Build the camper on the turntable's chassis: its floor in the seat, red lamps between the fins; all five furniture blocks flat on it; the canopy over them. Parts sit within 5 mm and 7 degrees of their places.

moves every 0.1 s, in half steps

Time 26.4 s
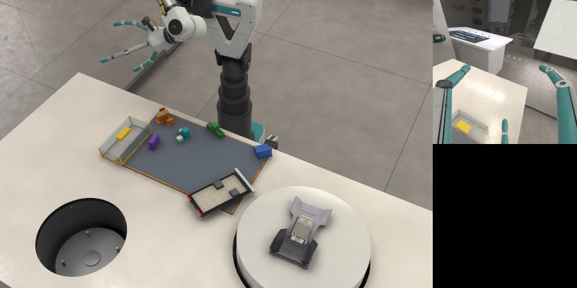C548 R410762593412543519534532589175t500404700i583548700m417548700e430677635

R502498502
B500502500
B501508500
B501517500
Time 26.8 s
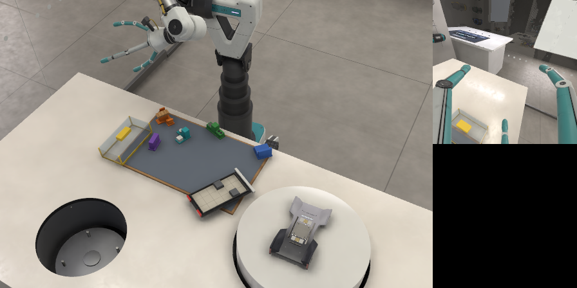C548 R410762592412543519534532588175t500404700i583548700m417548700e431677635

B502527500
B503535500
B503542500
B503549500
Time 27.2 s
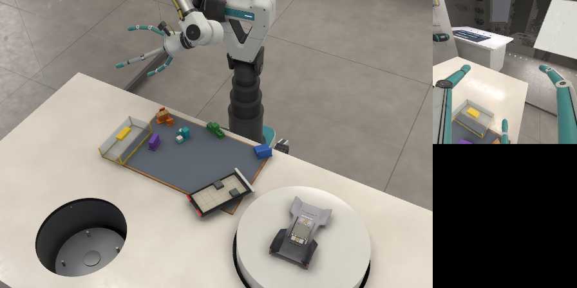C548 R426762585412543519534532589175t500404700i583548700m417548700e445677627

B504554500
B505559501
B505563501
R502498502 B505567500
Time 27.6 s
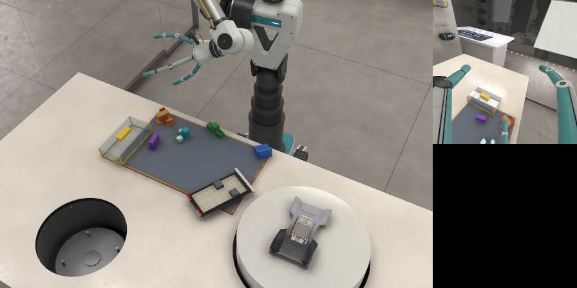C548 R449762572412543519534532589175t500404700i583548700m417548700e467677616

B505569500
B505571500
B505571501
B505570501
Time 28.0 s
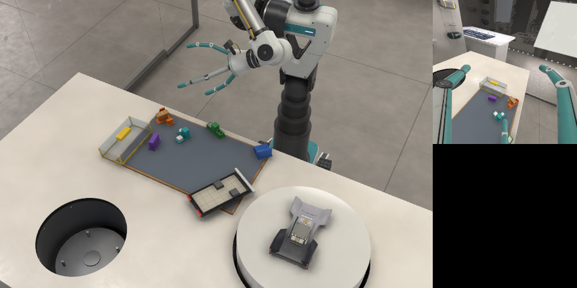C548 R477762558411543518534532589175t500404700i583548700m417548700e494677602

B505567500
B505564500
B504560501
B504555501
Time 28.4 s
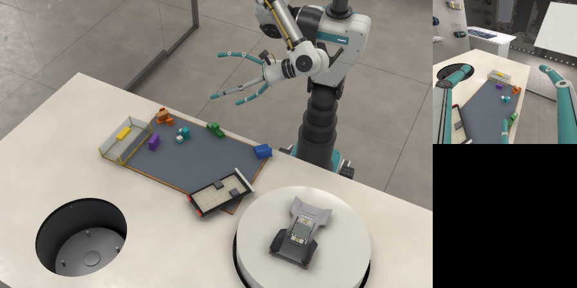C548 R502762546411543518534532589175t500404700i583548700m417548700e518677590

B504549500
B503542500
B502535500
B502527500
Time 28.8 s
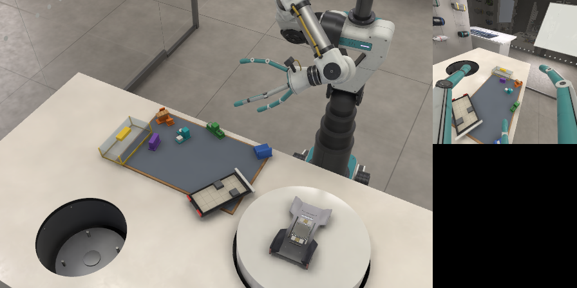C548 R518761538411543518534532589175t500404700i583548700m417548700e535677581

B502518500
B501509500
hold
hold
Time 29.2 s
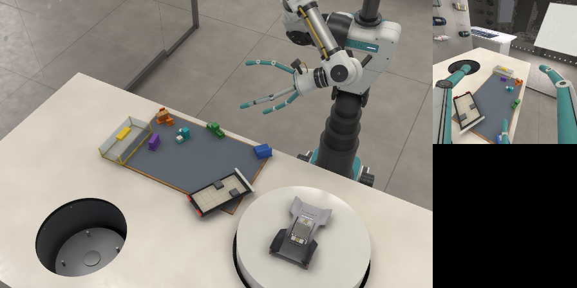C548 R520762536411543518534532589175t500404700i583548700m417548700e539677579

hold
hold
hold
hold
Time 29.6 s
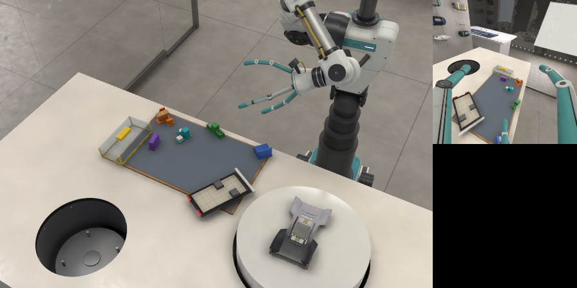C548 R519762536412543518534532589175t500404700i583548700m417548700e539677579

R508498499
R508504497500500498500
R509514491499498492500e479512493
R511526482496496484500e462522488
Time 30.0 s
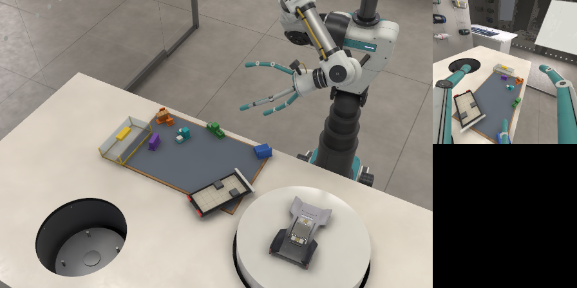C548 R521763535413545518534531589175t500404700i583548700m417548700e539677578

R516538473495494479500e447530482
R523548464492494473500e438540477
R528556459491496467500e425552475
R533564454488498459500e415566475
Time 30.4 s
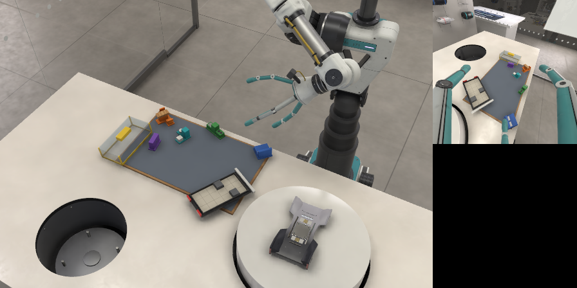C548 R524772529420559513536530588175t500404700i583548700m417548700e529684574

R535568450487498453500e406576478
R534570448484502450500e398588481
R532568446482506446500e395602488
R528566445481512444500e390614497
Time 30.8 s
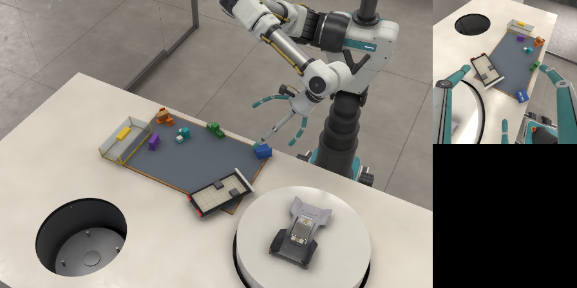C548 R532788518445583507547524585175t500404700i583548700m417548700e512699570

R518560447479518443500e394624506
R506556448477524445500e398626520
R488552451477530445500e402630535
R473550454478536449500e412632544
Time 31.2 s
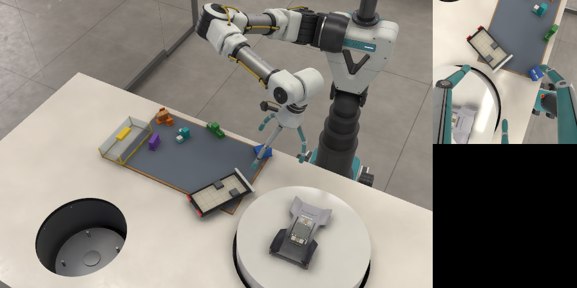C548 R535799509474596502564516575175t500404700i583548700m417548700e494721572

R453546459480540450500e420632557
R436546467481544456500
R419544476482546462500e441612578
R407542486483548468500e449604587
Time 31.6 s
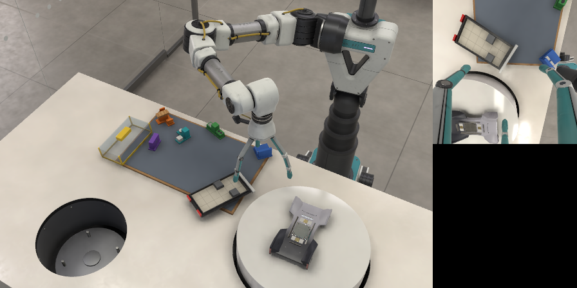C548 R524808501504600492586500551175t500404700i583548700m417548700e481742583

R396544498486548472500e459598587
R390542509488546478500e469578586
R391538515489544483500e477564585
R398534522492540487500e482550582
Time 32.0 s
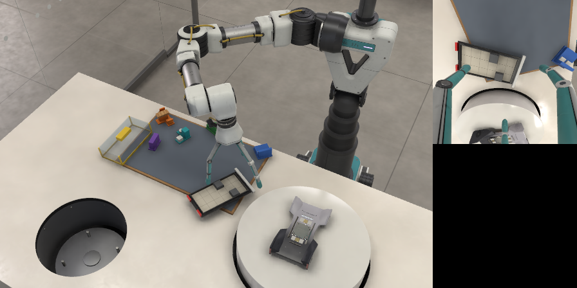C548 R505816502515597482596490524175t500404700i583548700m417548700e474757598

R407528525493536491500e489542571
R419524527495530495500e493532558
R435518524495524497500
R452512520498518498500
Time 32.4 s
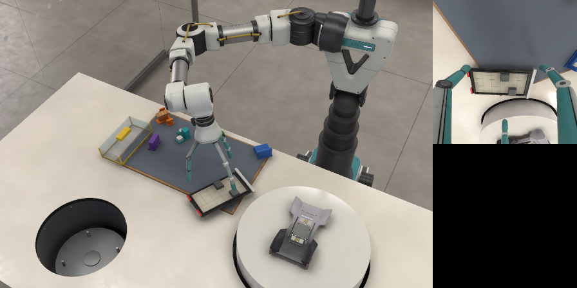C548 R491821505515596477599486508175t500404700i583548700m417548700e473763610

R470506515498512500500
hold
R497500505500502500500
R502498502
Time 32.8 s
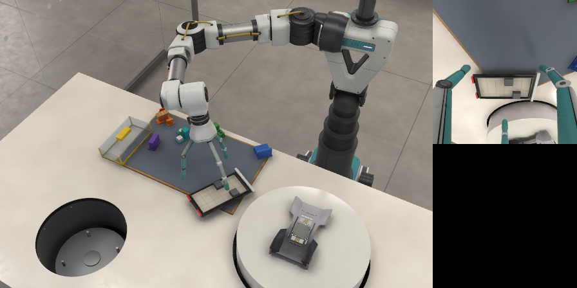C548 R487822507514596476599486503175t500404700i583548700m417548700e472763613

hold
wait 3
R504494501
hold
hold
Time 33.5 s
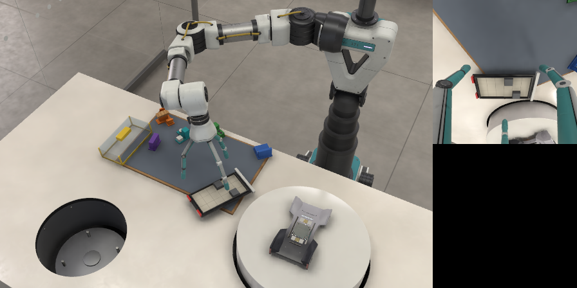C548 R487821507514596476599486503175t500404700i583548700m417548700e472763613

R504496501
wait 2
R504502501t500504500i496498500m504498500
R506506501t500510500i491495500m509495500
R506508501t500512500i490494500m510494500
Rt500511500i491494500m509494500
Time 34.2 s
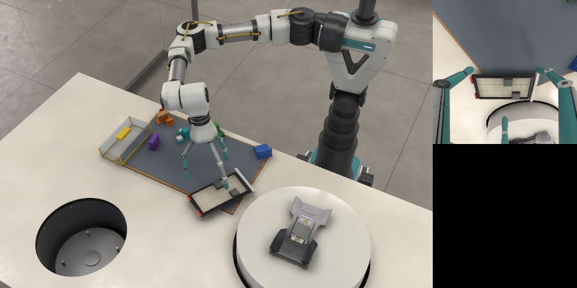C548 R487822507514596476599486503158t500414700i574543700m426543700e472764613

R504502501t500511500i491495500m510495500
R504502501t500511500i490495500m510495500
R504504501t500511500i490495500m510495500
R504504499t500511500i490494500m509494500
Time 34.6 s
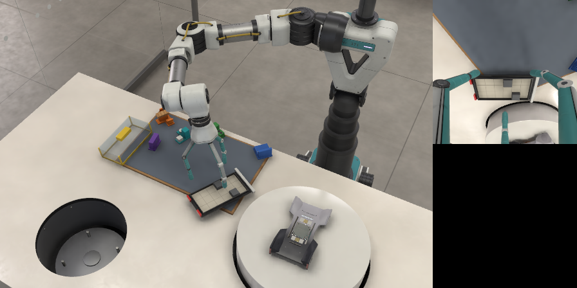C548 R488823507514596476599486503129t500429700i562536700m439536700e472764613

R504504499t500511500i491494500m509494500
R506502499t500511500i490494500m510494500
R506502501t500511500i490494500m510494500
R504502501t500511500i490494500m510494500
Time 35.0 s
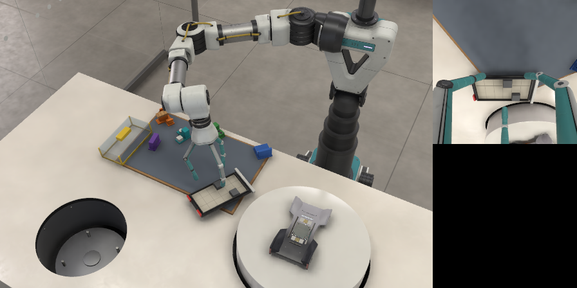C548 R488825507514596476599486503099t500444700i549528700m451528700e472764613

R504504501t500512500i490494500m510494500
R504504501t500512500i490494500m510494500
R504504501t500505500i496498500m504498500
R504502501t500510498i487493498m513493498
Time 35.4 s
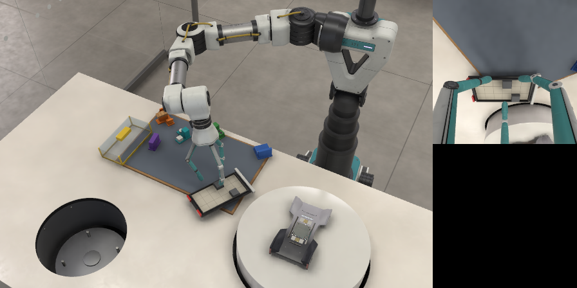C548 R488826507514596476599486503072t500458700i537521700m463521700e472765613

R504502501t500503500i498499500m502499500
R504504501t500504499i495497499m505497499
R504504501t500499501i501501501m499501501
R504504499
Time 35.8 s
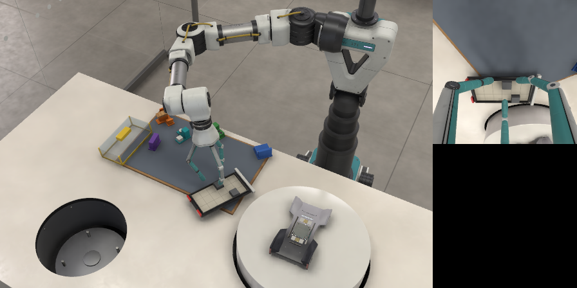C548 R489827507514596476599486503060t500463699i532518699m468518699e472765613

R504504499
R504508499
R504516501
R504524501
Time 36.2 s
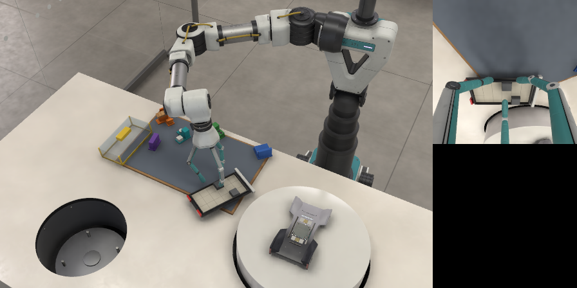C548 R489829507514596476599486503062t500462700i532519700m468519700e473765613

R504528501
R504528501t500503500i497498500m503498500
R504522501t500505499i494496499m506496499
R502512502t500516496i481489495m519489495
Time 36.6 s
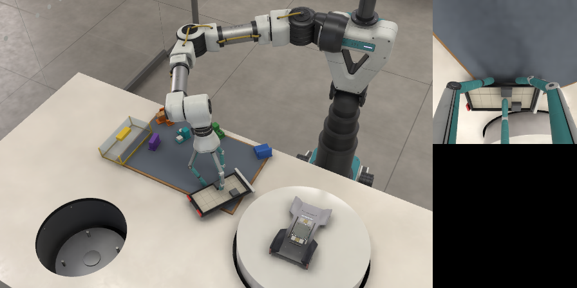C548 R489834507514596476599486503058t500464700i531518700m469518700e473767613

R502504502t500504499i495497499m505497499
Rt500497501i504504501m497501501
Rt500494502i507507502m497501501
Ri506506502m498501501
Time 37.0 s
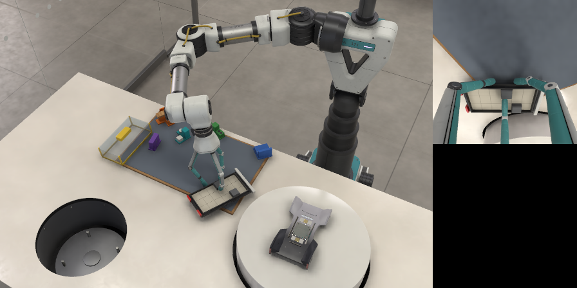C548 R489835507514596476599486503054t500467699i528517699m471517700e473767613

Rt500499500i502501500
Rt500503500i497498500m503499500
Rt500509500i492495500m508496500
Rt500512500i490494500m511494500
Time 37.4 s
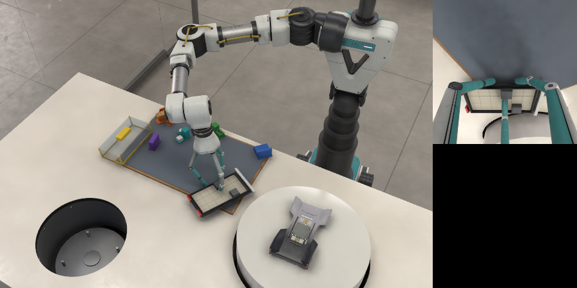C548 R489835507514596476599486503051t500469700i527516700m472516700e473767613

Rt500507500i494496500m502499499
Rt500503498i495498498m507495497
Rt500504498i493497497m511493496
hold
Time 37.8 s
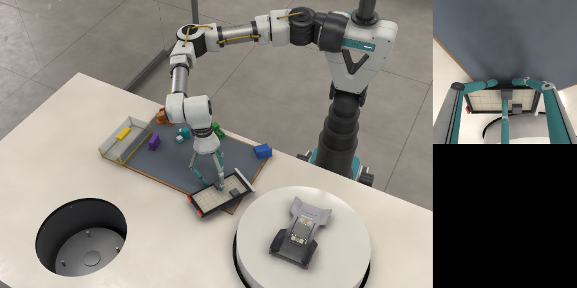C548 R489835507514596476599486503044t500473699i523512699m472517700e473767613

Rt500507499i492497498m513492497
hold
R502490500
R502482500t500505499
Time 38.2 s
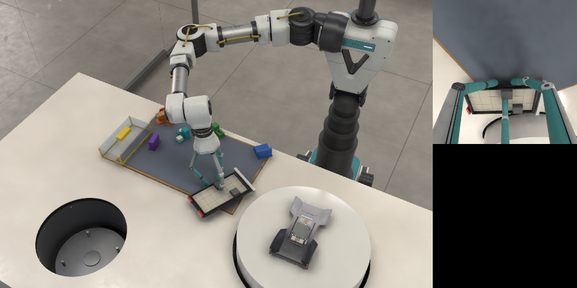C548 R489835507514596476599486503042t500475699i522510698m472517700e473767613

R504466499
R504454501
R504444501i492500499
R502446502
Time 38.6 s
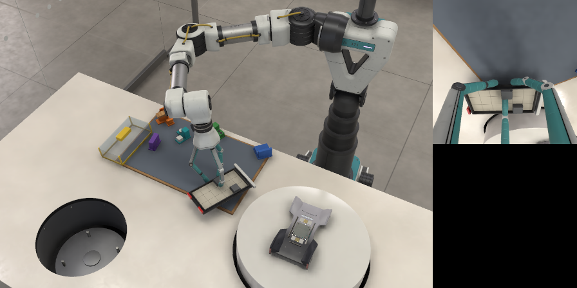C548 R489828507514596476599486503041t500475699i522509698m472517700e473766613

R502456502
R502470502
hold
R502492502i492501498m513491497
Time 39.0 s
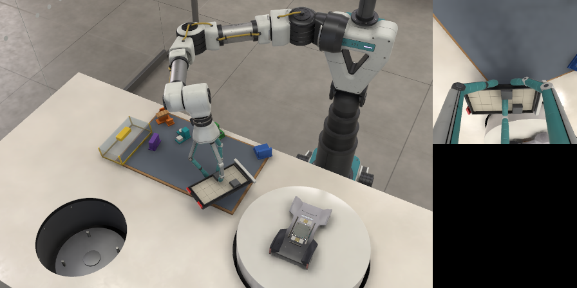C548 R489823507514596476599486503041t500475699i522509699m472517700e472764612

hold
hold
R511490494500498500500i494499499m514492497
R522486484500496500500
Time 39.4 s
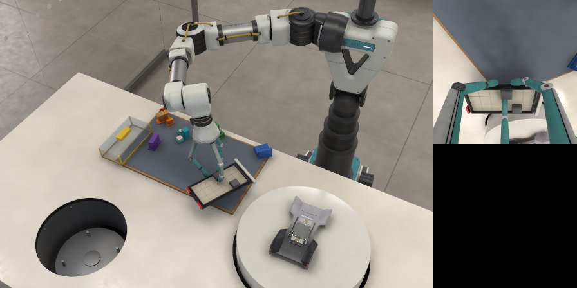C548 R489822507514596476599486503041t500475699i521510698m472516700e472764612

R539474466500490500500
R557466451500484502500
R575456434500480502500
R587454424500476502500
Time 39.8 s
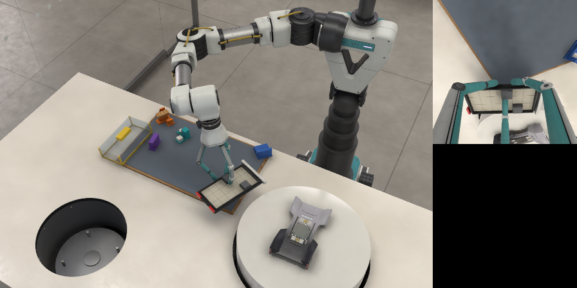C548 R498818499516596478598486512041t500475699i522509699m472517700e474763601

R594456417500474502500
R598462414500474502500
R600466414500474500500i492500498m512491497
R600470414500474500500e550482389
